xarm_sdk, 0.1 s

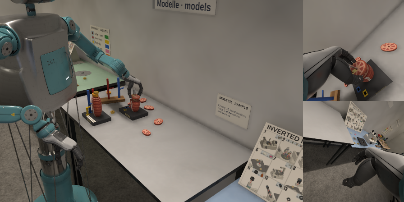R 367 -370 151, 1 0 -100, 100 0 1, 65, tips 15 7 125, 21 87 126, 4 87 125. L 394 346 137, 1 -1 -100, -66 -75 0, 48, tips 16 -13 124, 21 -76 125, 4 -76 126. Base. Camera 851 -1048 750, -22 89 -41, 97 25 0
right.set_servo_cartesian([366.9, -370.0, 151.1, 179.3, -0.1, 90.1])
right.set_gripper_position(580)
right.move_thumb(15.1, 6.7, 124.8)
right.move_index(21.0, 87.2, 125.6)
right.move_middle(4.2, 87.2, 125.3)
left.set_servo_cartesian([393.9, 346.3, 136.6, 179.9, -0.7, -41.6])
left.set_gripper_position(424)
left.move_thumb(15.6, -13.3, 124.5)
left.move_index(20.9, -76.4, 125.0)
left.move_middle(4.0, -75.8, 125.6)
base.move(0.0, 0.0, 0.0)

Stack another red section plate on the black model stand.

right.set_servo_cartesian([366.9, -370.0, 151.2, 179.3, -0.1, 90.1])
right.set_gripper_position(579)
right.move_thumb(15.2, 7.3, 124.8)
right.move_index(21.0, 86.5, 125.7)
right.move_middle(4.1, 87.0, 125.3)
left.set_servo_cartesian([394.0, 346.3, 123.6, 179.9, -0.8, -41.6])
left.set_gripper_position(292)
left.move_thumb(16.6, -28.0, 122.5)
left.move_index(20.1, -68.1, 124.5)
left.move_middle(3.8, -70.8, 124.3)
